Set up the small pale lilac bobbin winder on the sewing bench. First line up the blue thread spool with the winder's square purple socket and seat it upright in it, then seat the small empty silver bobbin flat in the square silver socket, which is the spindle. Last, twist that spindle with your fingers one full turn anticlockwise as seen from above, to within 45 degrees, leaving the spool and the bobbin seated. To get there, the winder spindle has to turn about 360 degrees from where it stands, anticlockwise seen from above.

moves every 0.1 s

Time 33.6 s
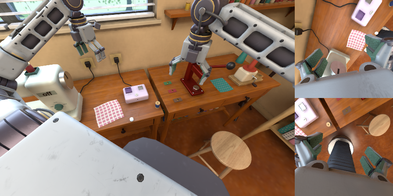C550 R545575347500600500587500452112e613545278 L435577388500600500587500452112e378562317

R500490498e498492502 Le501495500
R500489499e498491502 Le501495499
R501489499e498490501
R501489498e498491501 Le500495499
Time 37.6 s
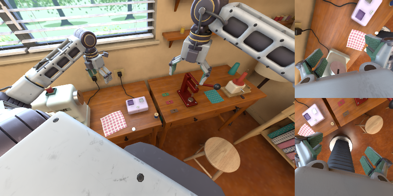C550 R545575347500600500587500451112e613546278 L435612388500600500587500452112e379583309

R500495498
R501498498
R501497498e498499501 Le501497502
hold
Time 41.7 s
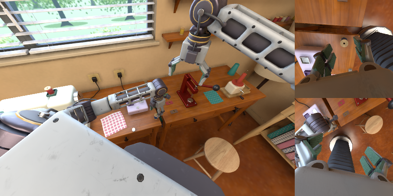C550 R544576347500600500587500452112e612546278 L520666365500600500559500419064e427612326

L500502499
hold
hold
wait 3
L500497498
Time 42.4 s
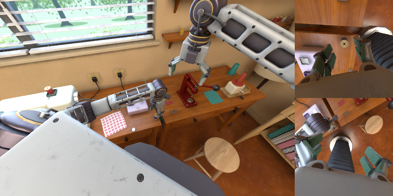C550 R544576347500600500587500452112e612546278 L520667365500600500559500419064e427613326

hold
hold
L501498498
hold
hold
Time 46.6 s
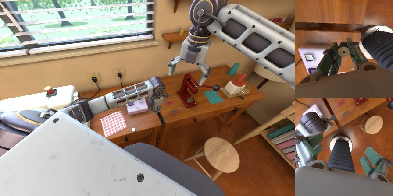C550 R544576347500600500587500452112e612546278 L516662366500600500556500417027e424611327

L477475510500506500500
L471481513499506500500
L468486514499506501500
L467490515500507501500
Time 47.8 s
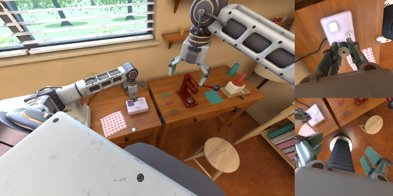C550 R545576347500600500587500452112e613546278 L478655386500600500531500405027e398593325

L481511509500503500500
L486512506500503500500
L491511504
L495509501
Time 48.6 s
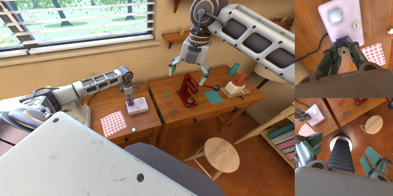C550 R545576347500600500587500452112e613546278 L472662389500600500527500404027e396592324

L500499498
L500500498
L500501498
L500502499
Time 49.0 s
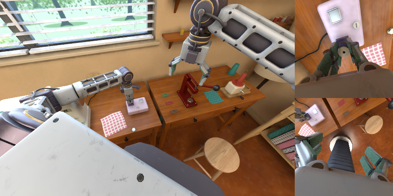C550 R545576347500600500587500451112e613546278 L471663389500600500528500404027e396592323

L500504499
L501505499
L501505499
L500504499
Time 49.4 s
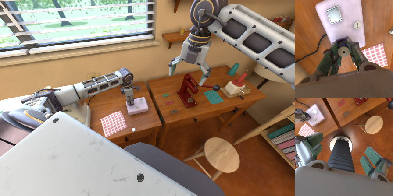C550 R545576347500600500587500452112e613546278 L471666389500600500528500404027e397593323

L500504499
L500503499
L500502498
L500501498
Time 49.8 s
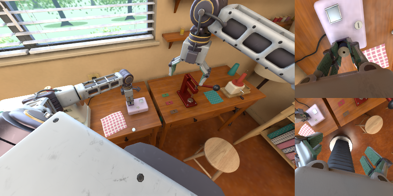C550 R545576347500600500587500452112e613546278 L471668389500600500528500404027e397594323

hold
hold
L501499499500500500519
L501498499
L501495499
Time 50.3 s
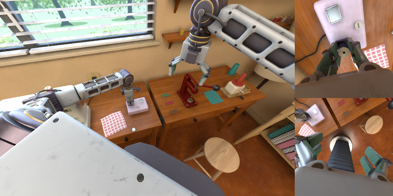C550 R545576347500600500587500452112e613546278 L472668389500600499527499404038e397594323

L500490499
L500485498
L500482498
L500482499
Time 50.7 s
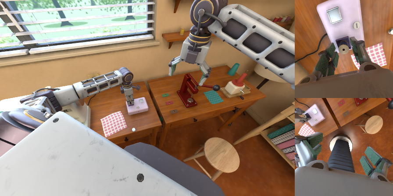C550 R545576347500600500587500452112e613546278 L472663389500600500528500404046e396593323

L500483499
L500486499
L500489499
L500493498
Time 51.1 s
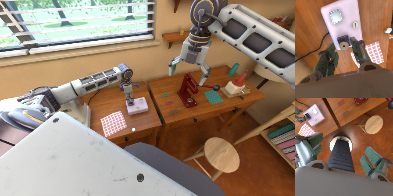C550 R545576347500600500587500452112e613546278 L471658389500600500528500404046e395591324

hold
hold
hold
L501499497501501500500
L501498494501502500500
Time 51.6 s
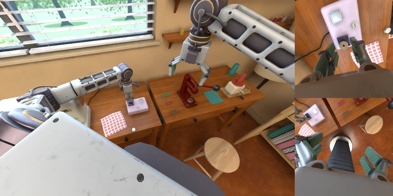C550 R545576347500600500587500452112e613546278 L472658389500600500527500404046e395590324

L501497490500504500500
L502496487500507500500
L503496483500509500500
L504496480500510500500
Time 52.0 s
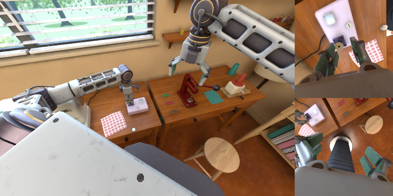C550 R545576347500600500587500452112e613546278 L472657384500600500518500402046e393589323

L504497477500512500500
L504498475500514500500
L504499473500515500500
L505499471500515500500
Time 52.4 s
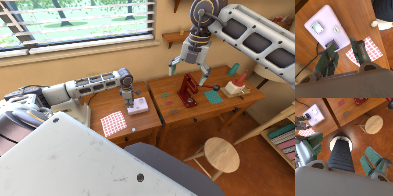C550 R545576347500600500587500452112e613546278 L474657375500600500499500400046e389585321

L506500470499516500500
L506501470499517500497
L506503470500517500500
L507504468500518500500
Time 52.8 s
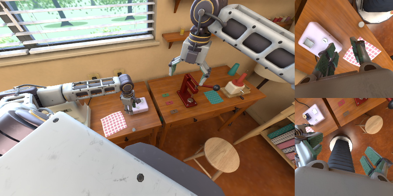C550 R545576347500600500587500452112e613546278 L476658362500600500474500403046e386583320

L506506468500518500496
L505507470500517500500
L505510471500516500500
L505513473500516500500
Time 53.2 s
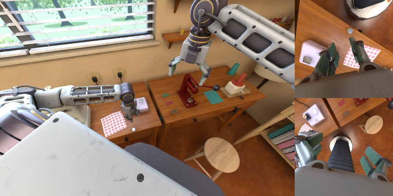C550 R545576347500600500587500452112e613546278 L478662350500600501451500413042e385583318

L504515477499515500500
L502515481499514500500
L502516486500513500500
L502517489500511500500
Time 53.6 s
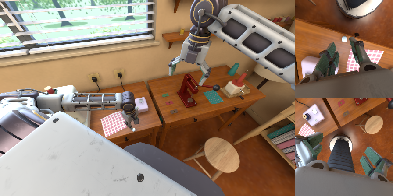C550 R545576347500600500587500452112e613546278 L480669342500600500433500425042e386585317

L501516493500509500500
L501512496500507500500
L500508498501505500500
L500504499501503500500
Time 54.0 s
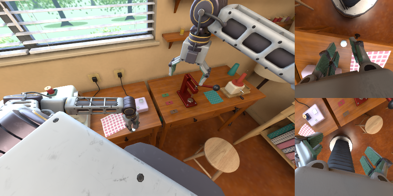C550 R545576347500600500587500452112e612546278 L480675341500600500426500433042e387588316

L500501499500502500500
hold
hold
L501500499
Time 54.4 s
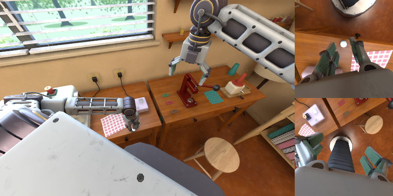C550 R545576347500600500587500452112e612546278 L480676341500600500424500435042e387588316

L501501499
L500504498
L500507498
L500509498
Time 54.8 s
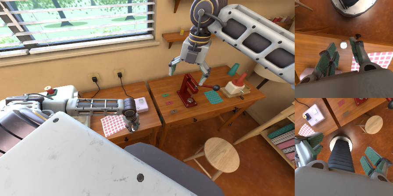C550 R545576347500600500587500452112e612546278 L480679340500600500424500434042e387590316

L500509498
L500508499
L500508499
L500505499
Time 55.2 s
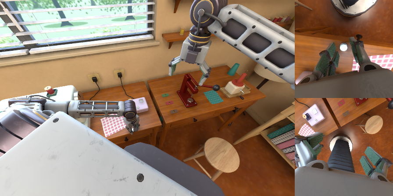C550 R545576347500600500587500452112e612546278 L480682341500600500424500434042e388592315

L501503499
hold
hold
L500499499501500500472
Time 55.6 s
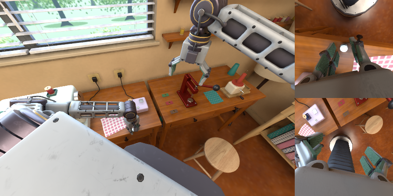C550 R545576347500600500587500452112e612546278 L480683340500600500424500434042e389593315

hold
L500498498500500500500
L500498499
hold
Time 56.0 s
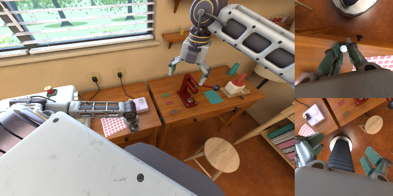C550 R545576347500600500587500452112e612546278 L480684341500600500424500434019e388592315

hold
L500498499500500500493
hold
hold
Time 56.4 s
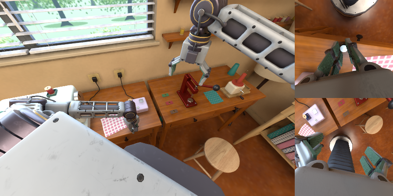C550 R545576347500600500587500452112e612546278 L480683341500600500424500434019e388592315

L501499498500500500504
hold
hold
L500498499
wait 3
L500496499
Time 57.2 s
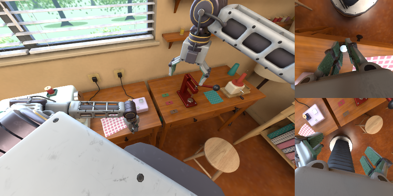C550 R545576347500600500587500452112e612546278 L480684340500600500424500434019e388592315

L500494499
L501490500
L501486500500502500500
L502483501500504500500
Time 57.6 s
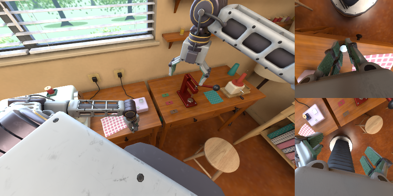C550 R545576347500600500587500452112e612546278 L480680341500600500424500435019e388591316

L503481503500506500500
L505479506500508500500
L506478509500510500500
L508478514500512500500
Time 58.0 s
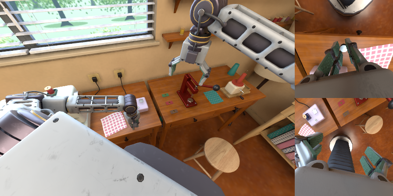C550 R545576347500600500587500452112e612546278 L482672344500600500417500444019e388588318

L509478518500514500500
L510480521500516500500
L510482523500516500500
L510483527501517500500
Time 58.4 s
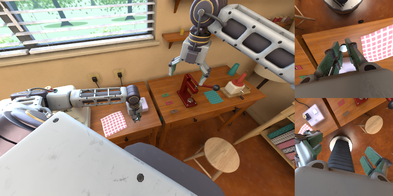C550 R545576347500600500587500452112e612546278 L486664353500600499407500464019e391589322

L510485530501518500500
L511488531501518500500
L511490531500518500500
L509492532501519500500
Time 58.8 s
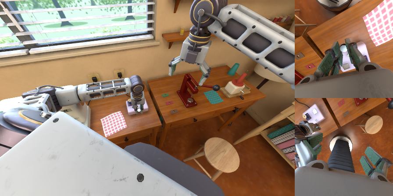C550 R545576347500600500587500452112e612546278 L490659366500600500400500490019e398591327

L508493532501519500500
L506495531501518500500
L504497531500518500500
L503499530501516500500
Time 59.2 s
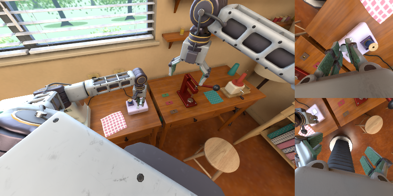C550 R545576347500600500587500451112e612546278 L493658378500600500401500514019e405592331

L502501529501515500500
L500504526501514500500
L498506522501513500500
L498510516501511500500
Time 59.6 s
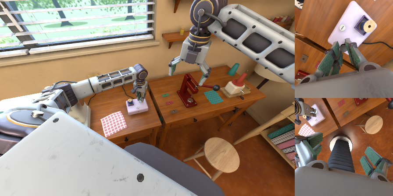C550 R544576347500600500587500452112e612546278 L493660392500600500407500538019e410592334

L497512511501509500500
L497512506500507500500
L498511501500505500500
L500508499
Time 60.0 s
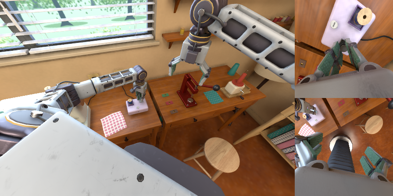C550 R544576347500600500587500452112e612546278 L492665395500600499412500547019e412593335

L500504498501501500500
L500500499
hold
hold
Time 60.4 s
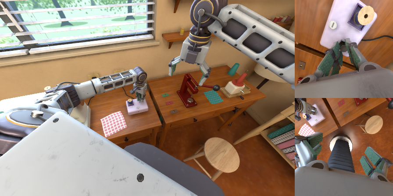C550 R544576347500600500587500452112e612546278 L492668395500600500413500548019e412594335

hold
L501498498
L502499498
L502500498
L501500499
L501501499
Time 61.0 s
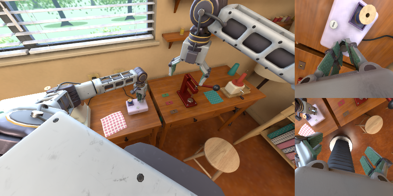C550 R544576347500600500587500452112e612546278 L492668395500600500413500548019e413594335

L501502498
L500502498
L500501498
L500500498
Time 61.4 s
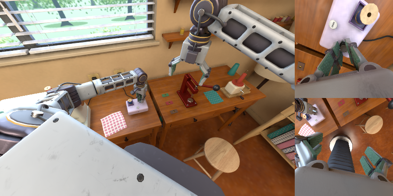C550 R544576347500600500587500452112e612546278 L492670395500600500413500548019e413595334

hold
L500499499
hold
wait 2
L501498498500500500529
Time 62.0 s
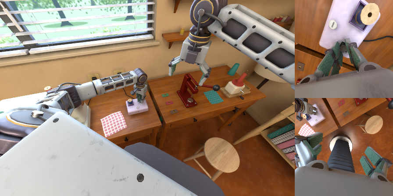C550 R544576347500600500587500452112e612546278 L492670395500600500413500548019e413595334

hold
L500498499
hold
L500498499
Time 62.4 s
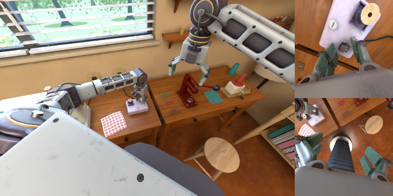C550 R544576347500600500587500452112e612546278 L492670395500600500413500548049e413595334

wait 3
L500499499
L500501499
L500503499
L500503499
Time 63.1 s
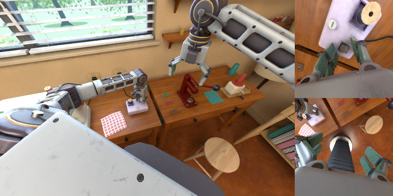C550 R544576347500600500587500452112e612546278 L492671395500600500413500548049e413595334

hold
hold
L501498498500500500480
hold
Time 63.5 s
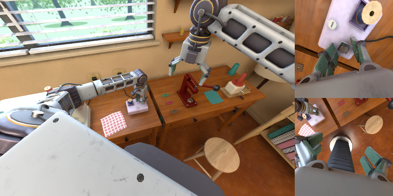C550 R544576347500600500587500452112e612546278 L492672395500600500413500548043e414595334

hold
L500498499
hold
hold
L500498499500496500490
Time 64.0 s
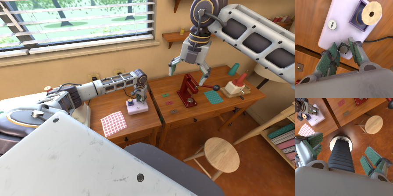C550 R544576347500600500587500452112e612546278 L492672395500600500413500548036e414595334

L500498498500492500500
L500498498500488500500
L500498498500485500500
L500498498500482500500
